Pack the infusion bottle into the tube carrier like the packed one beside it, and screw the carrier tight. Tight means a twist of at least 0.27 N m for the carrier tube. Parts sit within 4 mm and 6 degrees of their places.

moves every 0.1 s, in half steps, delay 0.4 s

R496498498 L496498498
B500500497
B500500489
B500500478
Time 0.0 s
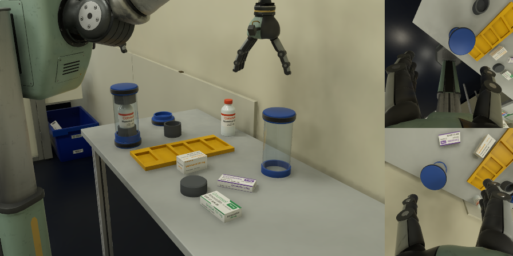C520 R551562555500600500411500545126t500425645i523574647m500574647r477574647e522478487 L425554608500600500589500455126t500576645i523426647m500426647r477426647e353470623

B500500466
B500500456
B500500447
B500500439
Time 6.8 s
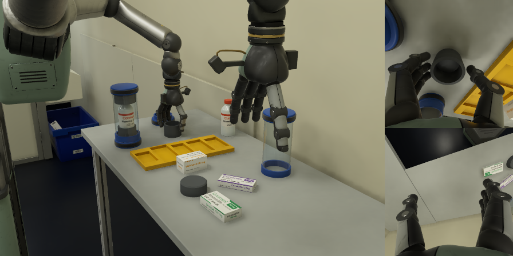C520 R531562425500600500471500596126t500425645i523574647m500574647r477574647e463478398 L480633632500600500570500429070t500545645i523457647m500457647r477457647e422521654

L498496499t500491499i500502499m500504499r500502499
L498484499t500483498i500505499m500508499r500505499
L497470501t500483497i500506498m500510498r500507498
L497452501t500484497i500507499m500513498r500510498
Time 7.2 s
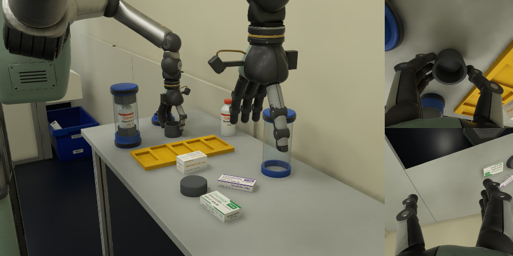C520 R531562425500600500471500596126t500425645i523574647m500574647r477574647e463478398 L480633632500600500570500429065t500545645i523467647m500462647r477467647e422521654

L497444501
L497448501
L496464498
L498482499
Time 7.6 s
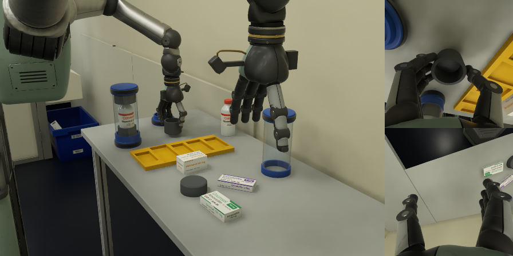C520 R531562425500600500471500596126t500425645i523574647m500574647r477574647e463478398 L480629632500600500570500429062t500540645i523469646m500461647r477467646e421519655

L499494502
hold
hold
L490498520500496500500
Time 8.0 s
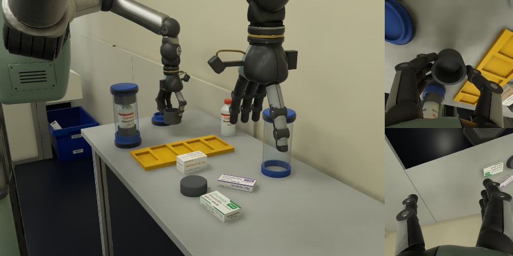C520 R531562425500600500471500596126t500425645i523574647m500574647r477574647e463478398 L479619632500600500570500429061t500541645i523470646m500462647r477467646e418515656

L483498543500490500500
L475496568500482500500
L469496587500478500500
L466498599501476498500e453500512
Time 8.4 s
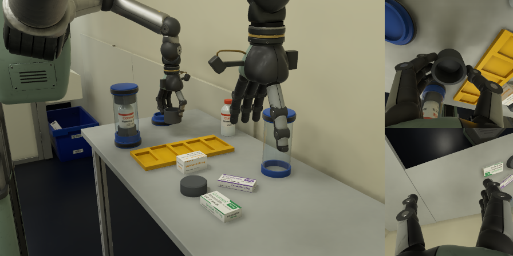C520 R531562425500600500471500596126t500425645i523574647m500574647r477574647e463478398 L480619632500600500571500429061t500541645i523470646m500462647r477467646e418515656

L464498603501476498500
L466496597500476500500
L471500584500480500500
L481510555502486501500
